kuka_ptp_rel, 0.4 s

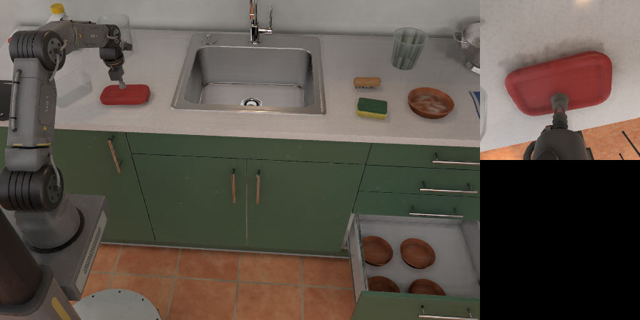R joints -2 41 -9 80 2 60 -6, 620 -52 770, 0 -6 -100, -1 -100 6, 0. Torso joints 480. Base. Camera -577 -570 1681, 69 6 -72, 8 -100 -1

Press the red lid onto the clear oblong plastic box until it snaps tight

PTP_REL {A1 0.21, A2 2.02, A3 0.23, A4 0.82, A5 0.16, A6 -2.86, A7 -0.12}
